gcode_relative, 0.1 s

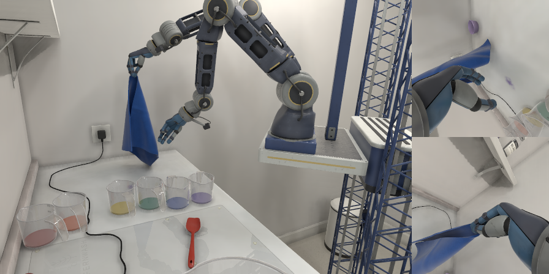R 823 140 424, 25 7 -97, 93 25 26, 0, tips 11 36 105, 19 36 103, 2 45 107, -8 36 47. L 664 188 179, 27 67 -70, -81 55 21, 48, tips 13 -9 105, 19 -69 106, 5 -69 105, -9 -34 56. Camera 189 1112 494, 31 -91 -28, -95 -32 2

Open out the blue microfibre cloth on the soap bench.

T1 G91 G1 X2.1 Y0.3 Z3.0
T2 G91 G1 X10.5 Y-17.0 Z-0.3 A-0.1 B-3.1 C-2.4 S47.8
